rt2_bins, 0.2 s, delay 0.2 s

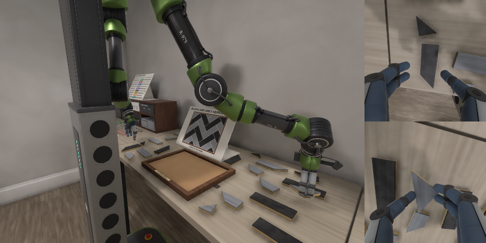R 438 -585 858, -3 -1 -100, -95 -32 3, 34, tips 0 -27 145, 12 24 147, -12 24 147. L 178 353 889, 5 11 -99, 2 -99 -11, 59, tips 0 39 145, 12 -38 146, -12 -38 146. Base. Camera -252 -744 1235, 61 77 -21, 78 -62 -1

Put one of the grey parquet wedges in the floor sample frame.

0 126 146 128 127 128 154 217 128 128 128 128 128 128 128 128 128 128 128 128 128 128 128 134 128 128 128 128 128 128 128 128 128 128 128 128
